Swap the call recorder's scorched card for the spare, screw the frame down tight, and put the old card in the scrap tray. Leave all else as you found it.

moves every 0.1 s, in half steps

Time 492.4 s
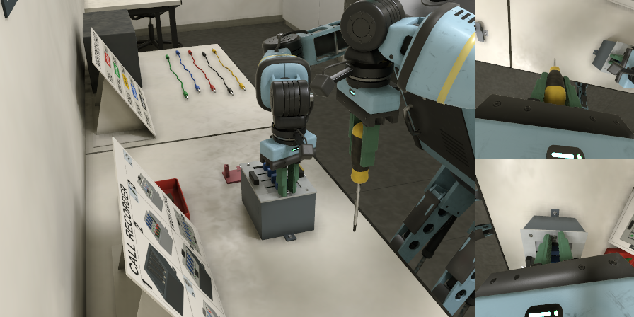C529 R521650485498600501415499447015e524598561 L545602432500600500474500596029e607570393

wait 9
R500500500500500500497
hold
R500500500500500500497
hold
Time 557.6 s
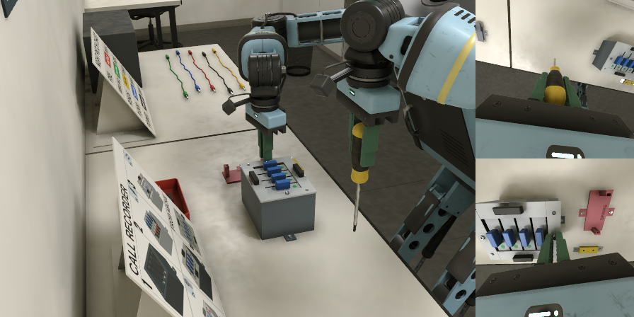C529 R511647520500600501455500589008e517594597 L545602432500600500474500596029e607570393

R499502498
hold
R500502500
R501502502
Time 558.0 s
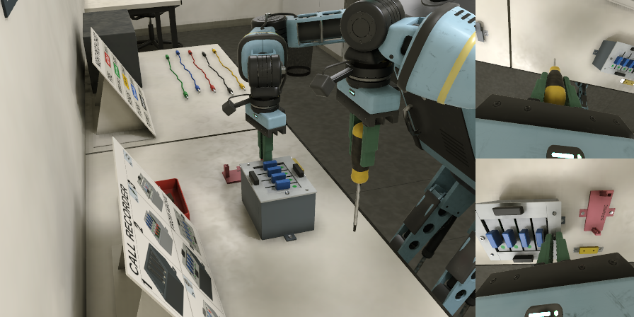C529 R511648520500600501455500589008e517594597 L545602432500600500474500596029e607570393

R501504502
hold
R499502498
R499502498
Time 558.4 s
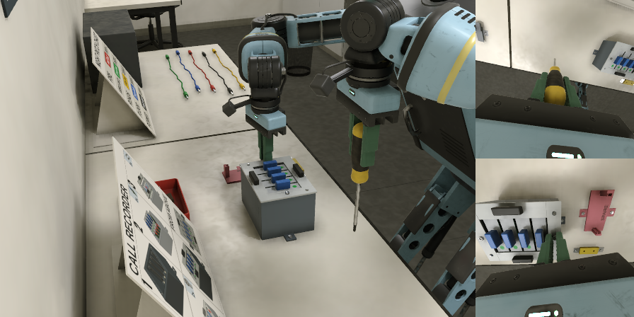C529 R511649520500600501455500589008e517594597 L545602432500600500474500596029e607570393

R498502501
R498502501
R500502500
R498502501
hold
R498504501
R498500501
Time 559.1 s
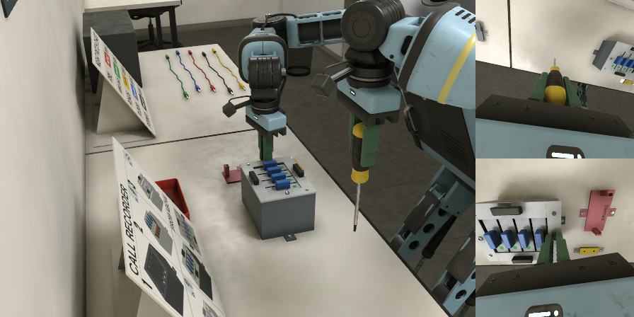C529 R511649520500600500455500589008e517595597 L546602432500600500474500596029e607570392

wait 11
R500502500
hold
R500504500
hold
hold
R500502500500514500500
R500502500500542500500
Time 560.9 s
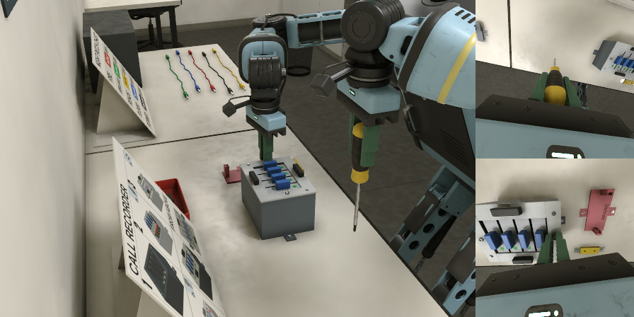C529 R511649520500600500459500591008e517595597 L545602432500600500474500596029e607570393

R500502500500564500500
R498504501500572500500
R498502501500574500500
R498502501500574500500
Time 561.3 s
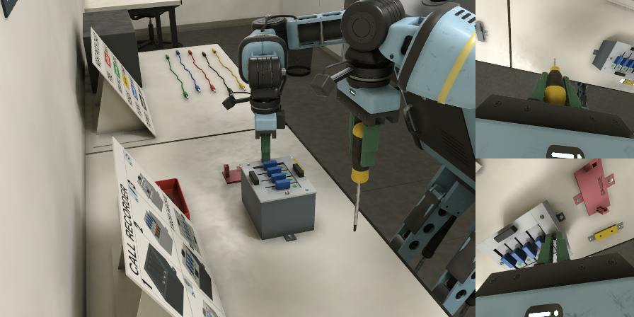C529 R511649520501600500509500600008e518596597 L546602432500600500474500596029e607570393

R500502500500574500500
R500502500500574500500
R500502500500574500500
R498502501502574499500
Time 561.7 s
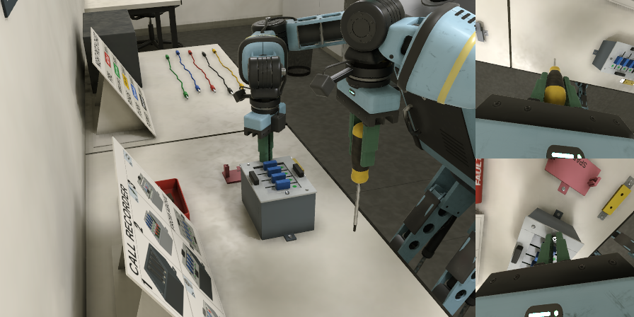C529 R510649520501600500555500583008e518597597 L545602432500600500474500596029e607570393

R498502501502574499500
R500502500501572502500
R500502500501572502500
R500502500500572500500
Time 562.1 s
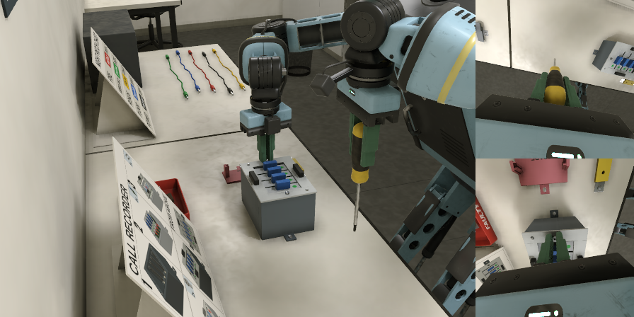C529 R510649520501600500591499541008e518598597 L545601432500600500474500596029e607570392

R500502500500574500500
R500502500500574500500
R500502500500572500500
R500502500500572500500
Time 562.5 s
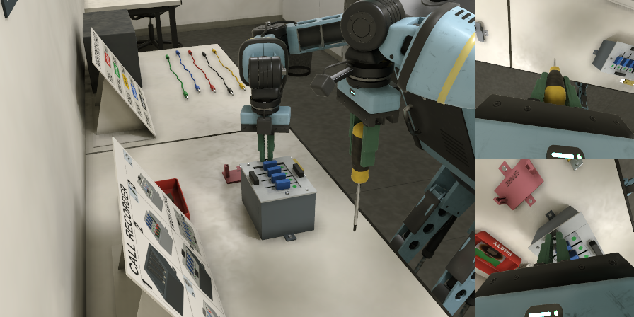C529 R511649521501600500598499480008e518600597 L545601432500600500474500596029e607570392

R498502501500574500500
R498502501500574500500
R500502500500572500500
R500502500500572500500
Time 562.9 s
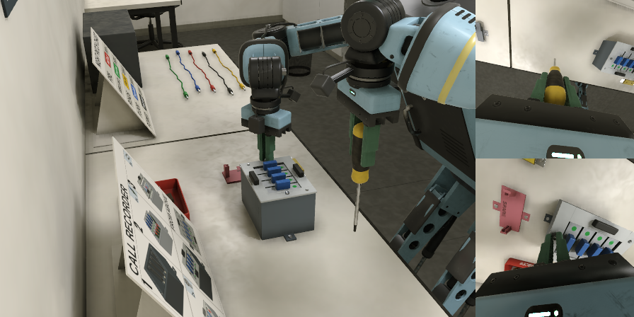C529 R511649521501600499572499431008e518602597 L546602432500600500474500596029e607570392

R500502500502574499500
R498502501502574499500
R500502500501572502500
R500502500501572502500
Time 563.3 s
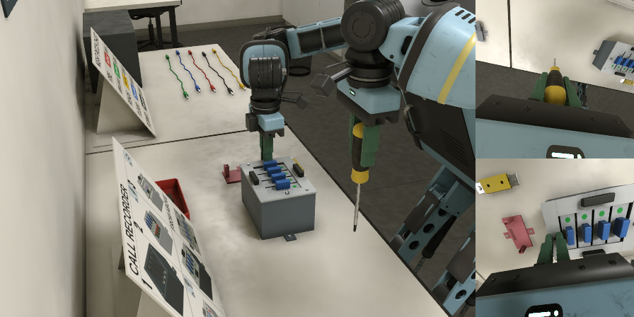C529 R511649521500600499524499403008e519604597 L546602432500600500474500596029e607570392

R500502500500572500500
R500502500500574500500
R500502500500574500500
R500502500500572500500
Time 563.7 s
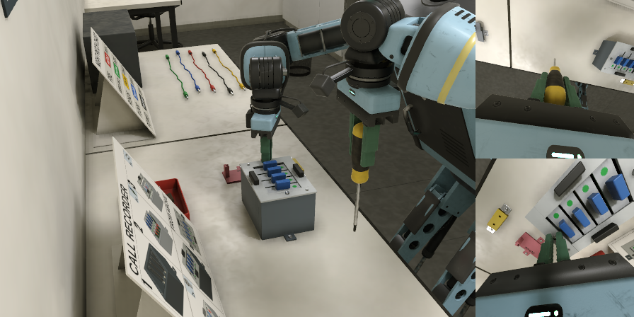C529 R511649521500600499469499405008e519606596 L545602432500600500474500596029e607570392

R500502500500572500500
R500502500500572500500
R500502500502558499500
R500502500500530500500
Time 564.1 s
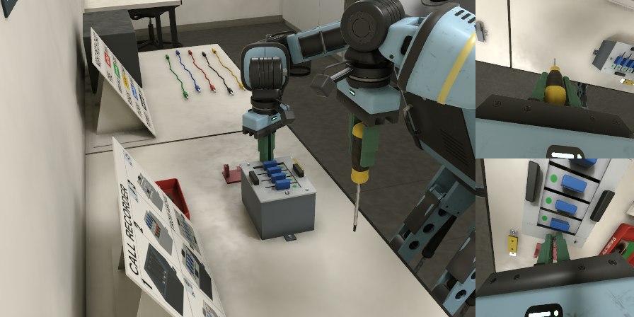C529 R511649520499600499429499430008e520608596 L545602432500600500474500596029e607570392

R500502500500508500500
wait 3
R500500500
hold
R500498500
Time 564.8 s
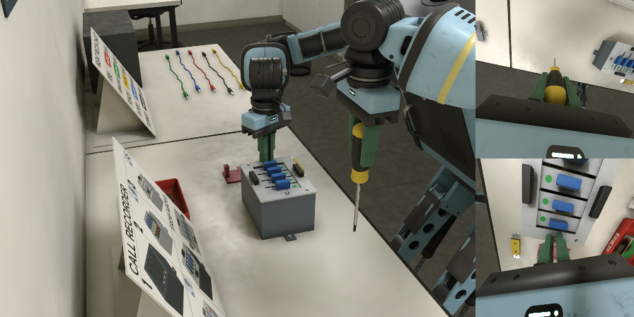C529 R511649520500600500424500435008e520608596 L545602432500600500474500596029e607570393

Re497488503
hold
hold
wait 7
R501498502500500500507
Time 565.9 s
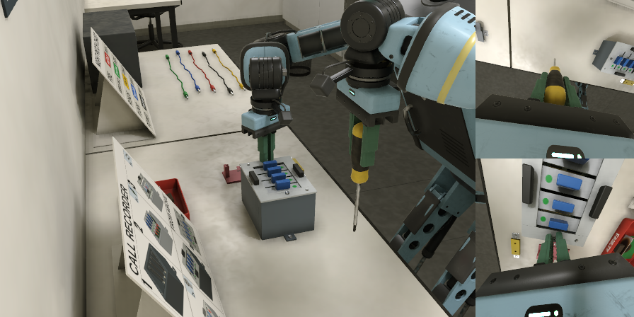C529 R511649520500600500424500435008e519607596 L545602432500600500474500596029e607570393

hold
hold
hold
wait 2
R498502501
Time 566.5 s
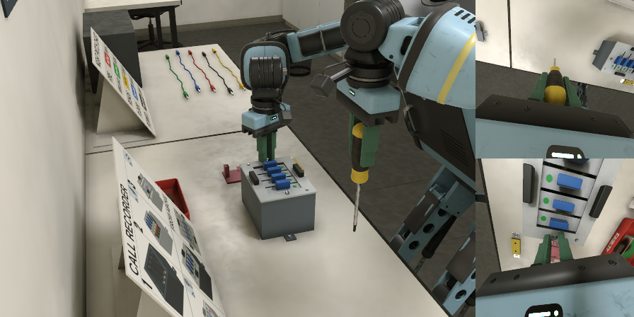C529 R511649521500600500424500435015e519607596 L545602432500600500474500596029e607570393

hold
R500500500
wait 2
R500500500500500500497
hold
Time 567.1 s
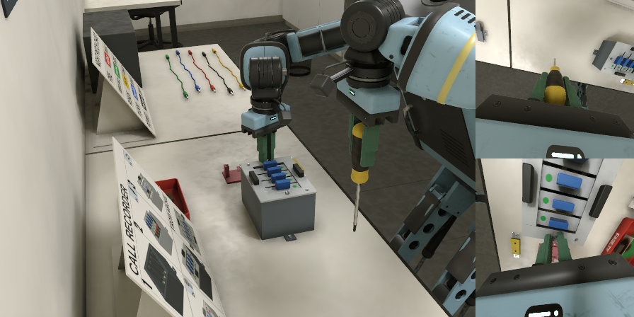C529 R511649521500600500424500435012e519607596 L545602432500600500474500596029e607570393

R500500500500500500497
hold
R500500500500500500497
hold
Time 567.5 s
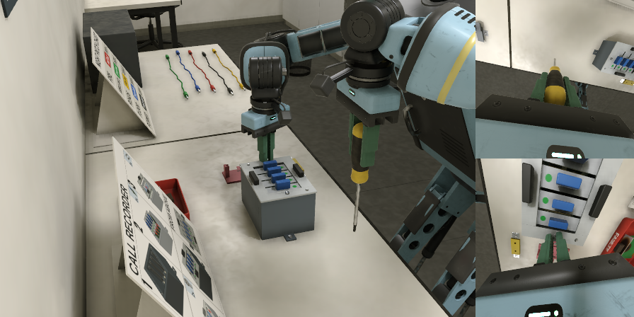C529 R511649521500600500424500435008e519607596 L545602432500600500474500596029e607570392

hold
hold
hold
hold
hold
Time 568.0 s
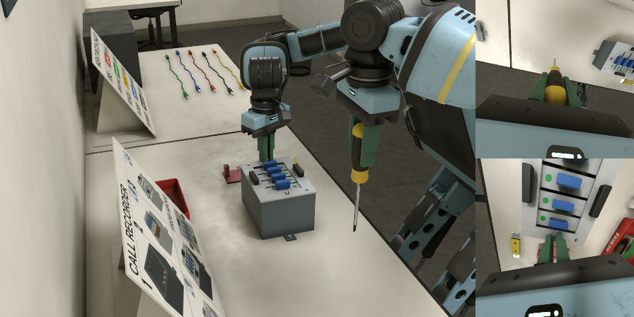C529 R511649521500600500424500435008e519607596 L545602432500600500474500596029e607570393

hold
hold
hold
hold
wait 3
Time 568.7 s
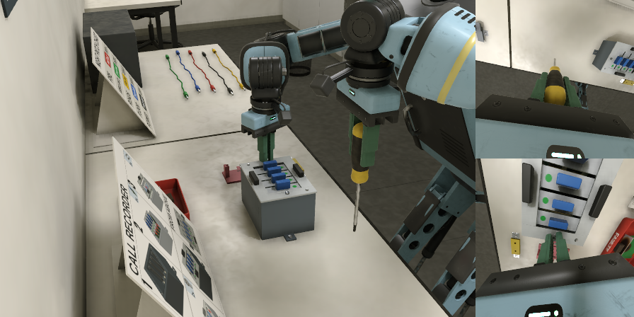C529 R511649521500600500424500435008e519607596 L545602432500600500474500596029e607570393

hold
hold
R500500500500500500507
hold
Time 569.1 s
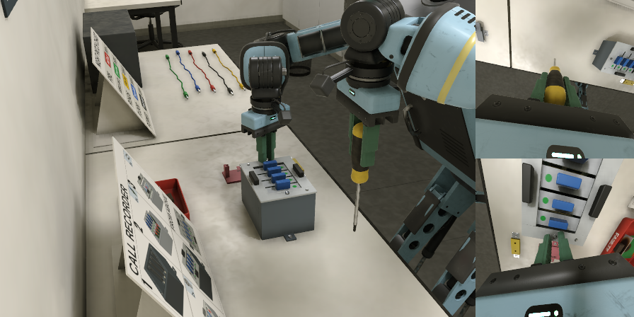C529 R511649521500600500424500435015e519607596 L545602432500600500474500596029e607570393

hold
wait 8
R500500500500486500500
R500500500500462500500
R500500500500444500500
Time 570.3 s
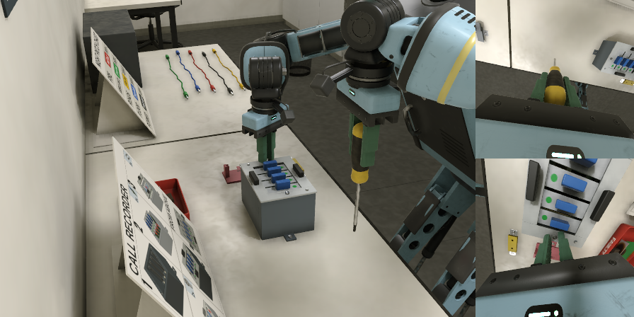C529 R511649520500600500433499425015e519606596 L545602432500600500474500596029e607570393

R500500500500440500500
R500500500500440500500
R500500500500440500500
R500500500500440500500
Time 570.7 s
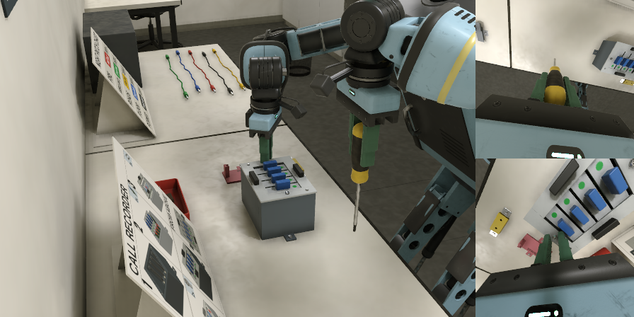C529 R511649521500600500474500404015e519605596 L545602432500600500474500596029e607570393

R500500500500440500500
R501500502500440500500
R499500503500440500500
R498500501500438500500
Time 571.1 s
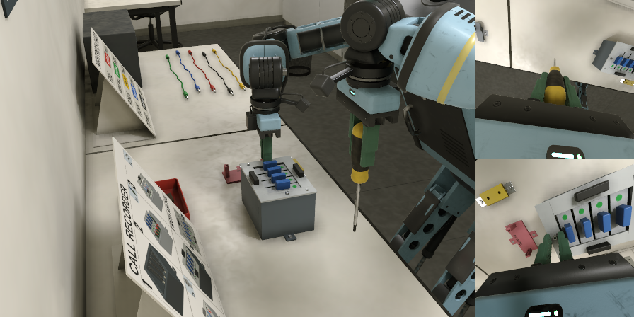C529 R511649521500600500520500402015e519603597 L545602432500600500474500596029e607570393

R499500498500438500500
R500500500499440498500
R500500500499440498500
R500500500500440500500
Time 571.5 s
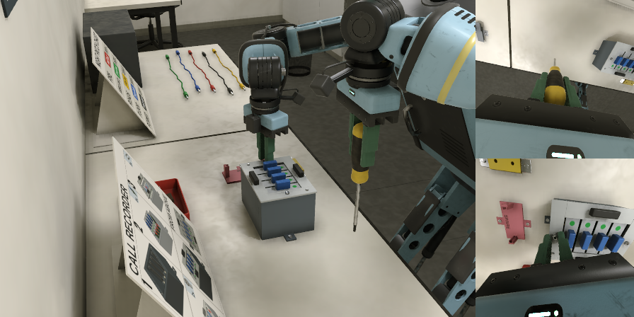C529 R510649521501600500562499421015e518602597 L545602432500600500474500596029e607570392

R502500499498440501500
R502500499498440501500
R500500500500440500500
R500500500500440500500
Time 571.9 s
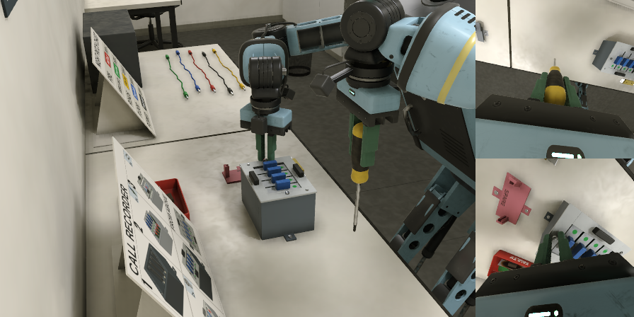C529 R511649521501600499588499452015e518601597 L545602432500600500474500596029e607570393

R500500500500440500500
R501500502500440500500
R500500500500440500500
R500498500500438500500
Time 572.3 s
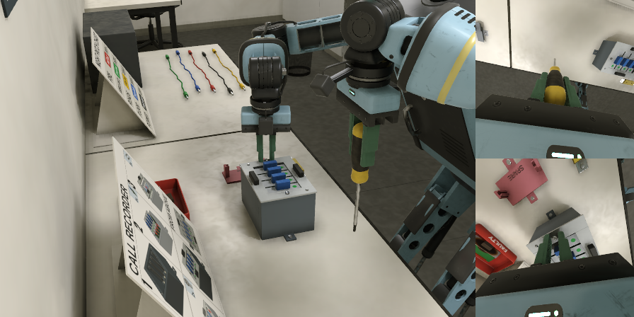C529 R511649521501600500600499502015e518600597 L545602432500600500474500596029e607570393

R500498500500440500500
R500500500500440500500
R500502500500440500500
R499500498500440500500
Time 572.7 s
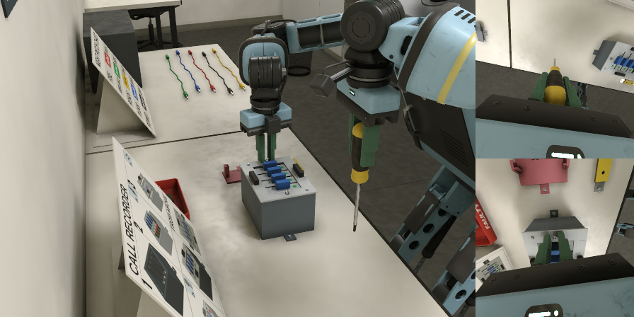C529 R511649520501600500591499542015e518599597 L545602432500600500474500596029e607570393

R499500498500452500500
R502500499500478500500
hold
hold
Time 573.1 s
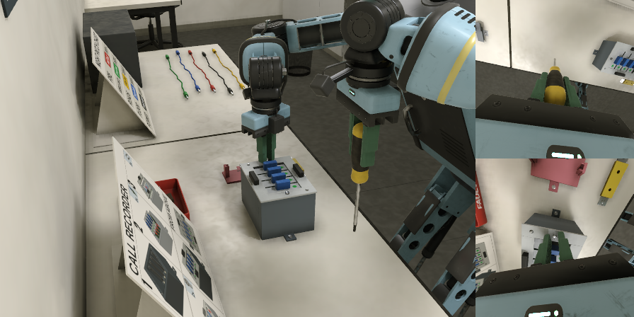C529 R511649520501600500576499565015e518598597 L545602432500600500474500596029e607570393

hold
R498500501
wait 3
R500500500500500500497
hold
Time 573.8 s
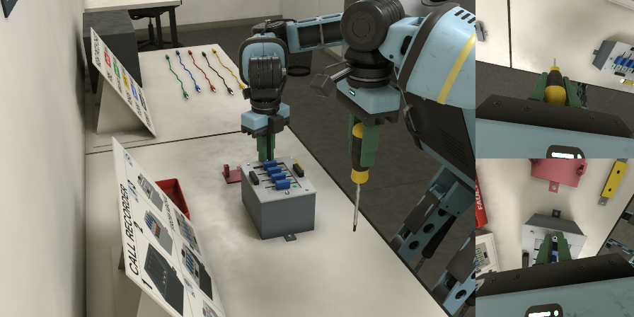C529 R510649520501600500576499565012e518598597 L545602432500600500474500596029e607570393

R500500500500500500497
hold
R500500500500500500497
hold
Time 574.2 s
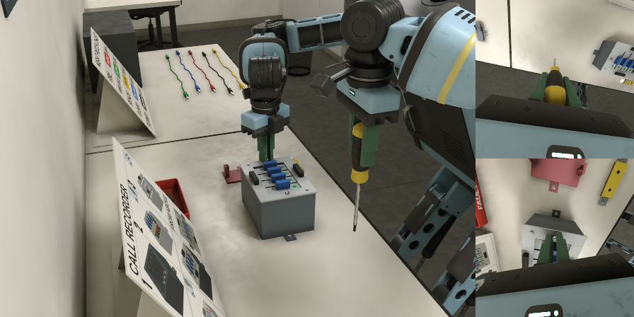C529 R511649520501600500576499565008e518598597 L545602432500600500474500596029e607570393

hold
hold
hold
hold
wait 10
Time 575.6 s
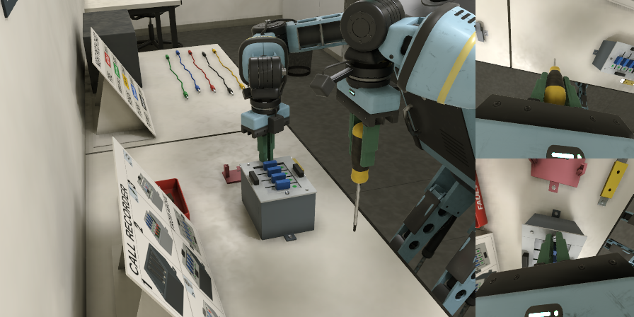C529 R511649520501600500576499565008e518598597 L545602432500600500474500596029e607570393

R500500500500506500500
R500500500500520500500
R500500500500528500500
R500500500500530500500
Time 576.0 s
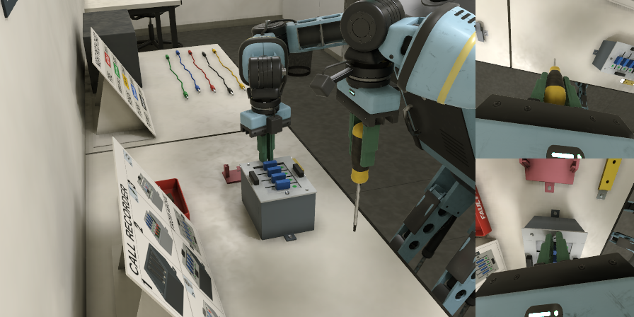C529 R511649520501600500585499552008e518599597 L545602432500600500474500596029e607570392

R500500500500530500500
R500500500500530500500
R500500500500530500500
R500500500500530500500
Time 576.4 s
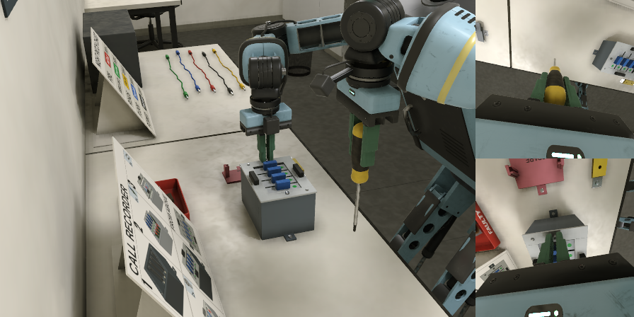C529 R510649520501600500594499534008e518599597 L545602432500600500474500596029e607570393

R500500500500530500500
R500500500500530500500
R500500500500530500500
R500500500500530500500
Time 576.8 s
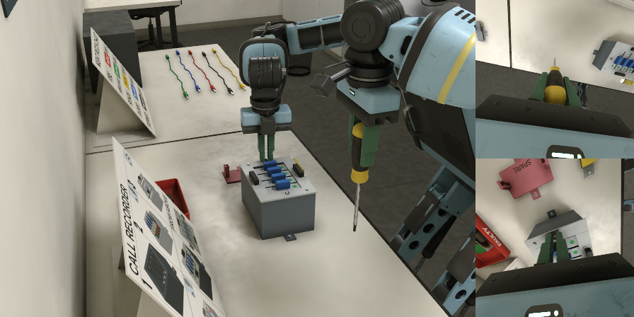C529 R511649520501600500599499511008e518600597 L545602432500600500474500596029e607570393

R500500500500530500500
R500500500500530500500
R500500500500530500500
R500500500500528500500
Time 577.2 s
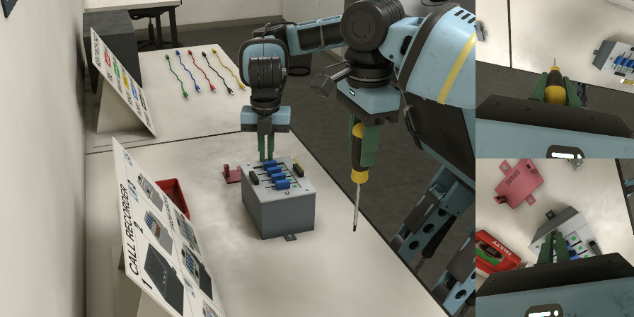C529 R511649520501600500599499485008e518601597 L545602432500600500474500596029e607570393

R500500500500530500500
R500500500500530500500
R500500500500522500500
R500500500500510500500
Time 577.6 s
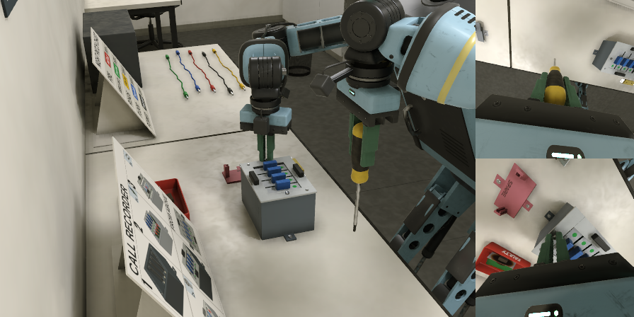C529 R511649521501600500595499467008e518601597 L545602432500600500474500596029e607570393

hold
hold
R500500500500518500500
R500500500500550500500
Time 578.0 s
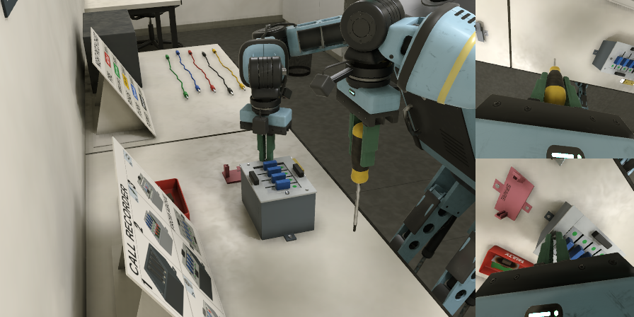C529 R511649521501600499590499456008e518602597 L545602432500600500474500596029e607570393

R500500500500572500500
R500500500500578500500
R500500500500578500500
R500500500500578500500
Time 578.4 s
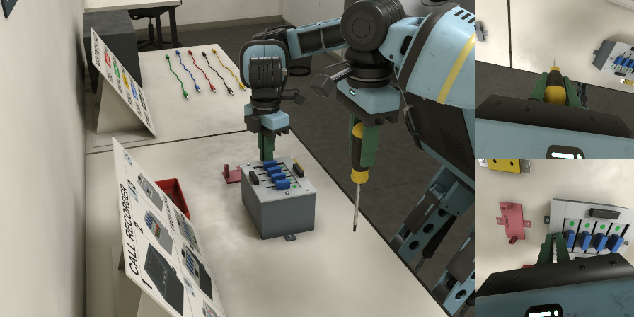C529 R511649521500600499550499414008e519604597 L545602432500600500474500596029e607570392

R500500500500580500500
R500500500500580500500
R500500500502578499500
R500500500502580499500
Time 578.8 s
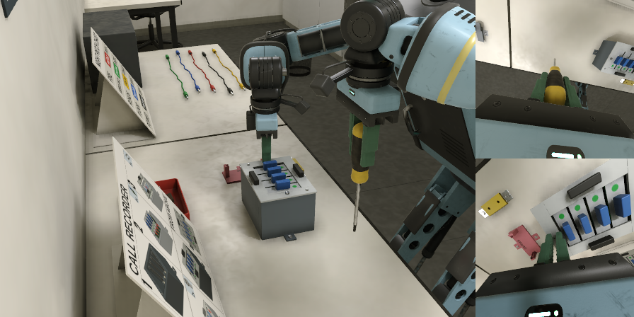C529 R511649521500600500492500400008e519606596 L545602432500600500474500596029e607570392

R500500500500580500500
R500500500500578500500
R500500500500578500500
R500500500500580500500
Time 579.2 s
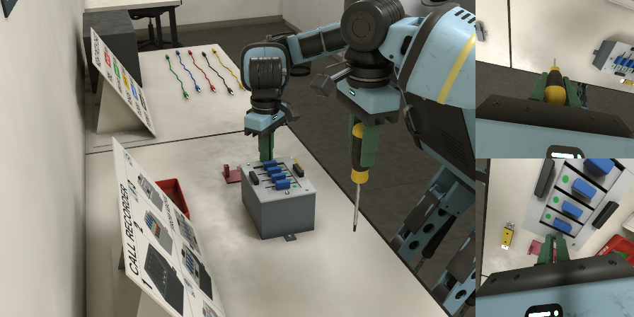C529 R511649520500600499437499423008e520608596 L545602432500600500474500596029e607570392

R500500500500580500500
R500500500500560500500
R500500500500528500500
hold
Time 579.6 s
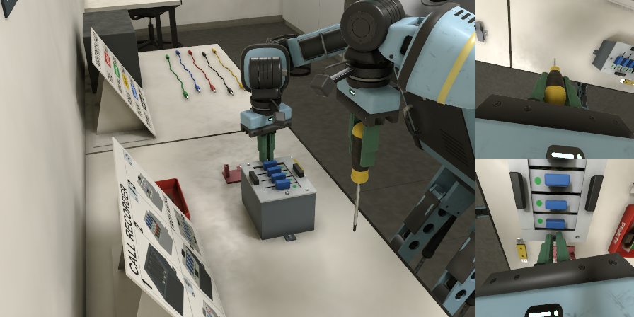C529 R511649520500600500414499450008e520610595 L545602432500600500474500596029e607570393

hold
R500500500500500500507
hold
hold
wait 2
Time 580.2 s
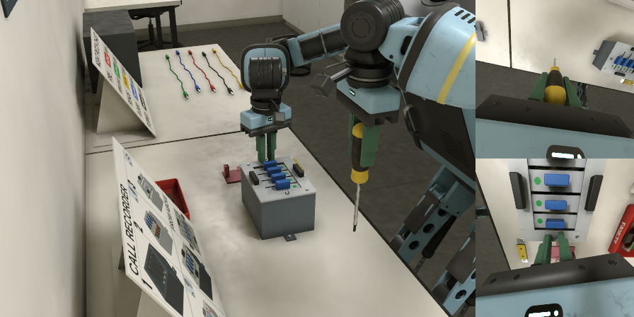C529 R511649520500600500414499450015e520610595 L545602432500600500474500596029e607570393

hold
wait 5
R500500500500486500500
R500500500500462500500
R500500500500444500500
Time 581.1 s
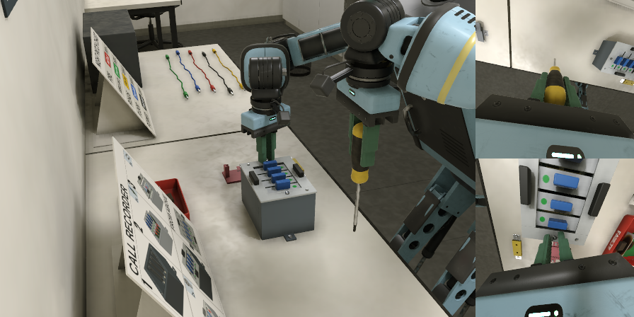C529 R511649520500600500425500434015e520610595 L545602432500600500474500596029e607570393

R500500500500440500500
R498500501500440500500
R498500501500440500500
R500500500500440500500
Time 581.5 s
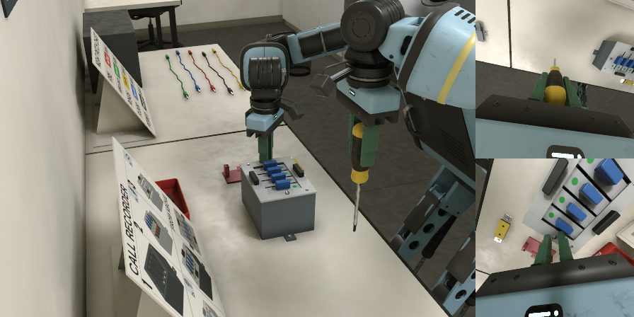C529 R511649521500600500457500410015e520608596 L545602432500600500474500596029e607570393

R502500499500438500500
R500500500500438500500
R500498500500440500500
R500498500500440500500
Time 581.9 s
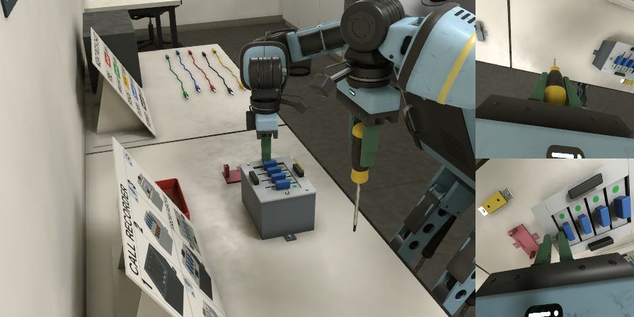C529 R511649520500600500508500400015e519606596 L545602432500600500474500596029e607570393

R501500502500440500500
R501502502500440500500
R500500500497440499500
R499500498497440499500
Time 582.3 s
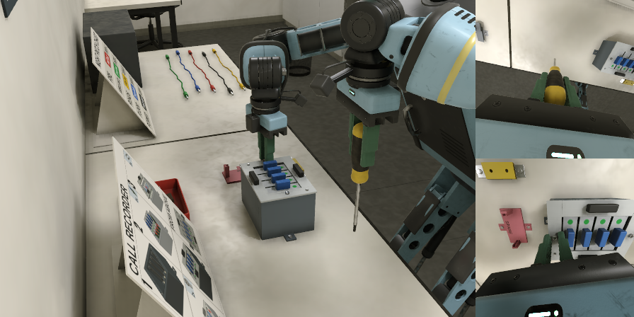C529 R511649521501600499552499414015e519605597 L545602432500600500474500596029e607570393

R500500500500440500500
R500500500501438502500
R500500500500440500500
R500500500500440500500
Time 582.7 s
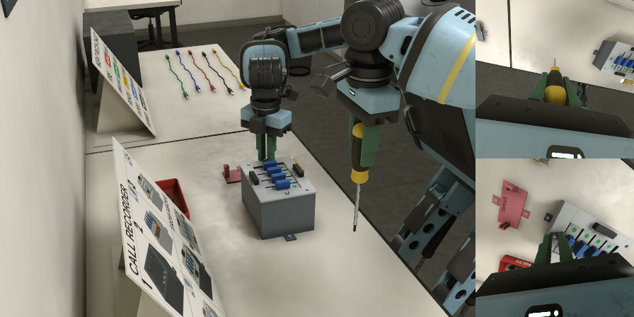C529 R511649520501600500585499447015e519603597 L545602432500600500474500596029e607570393

R500500500500440500500
R500500500500440500500
R500500500500440500500
R500500500500440500500
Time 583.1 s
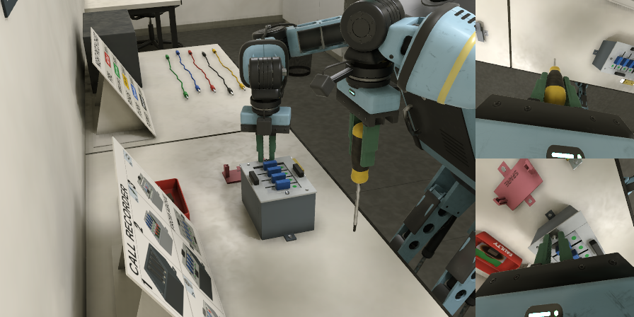C529 R511649520501600500600499491015e518602597 L545602432500600500474500596029e607570393

R500500500500440500500
R500500500500440500500
R500500500500438500500
R500500500500438500500
